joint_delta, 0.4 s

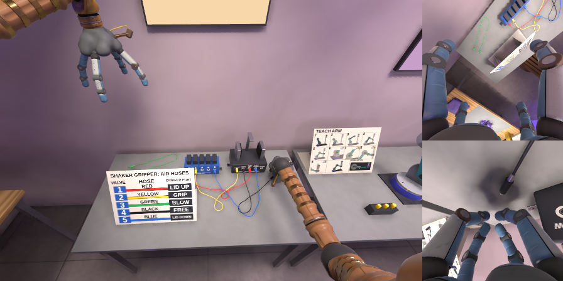R joints 59 28 -70 80 -3 -63 5, 792 -470 52, 52 -36 -78, 85 27 44, 24, tips 0 -22 179, 21 -1 179, 0 21 179, -21 0 179. L joints 46 106 -78 76 -77 105 -56, 764 335 658, 0 0 -100, 0 -100 0, 195, tips 0 110 179, 110 0 179, 0 -110 179, -110 0 179. Torso joints 515. Base. Camera 120 -3 964, 72 -3 -70, -4 -100 0

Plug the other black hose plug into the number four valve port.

R531440487558424470527499t500500500i500500500m500500500r500500500 B500500500
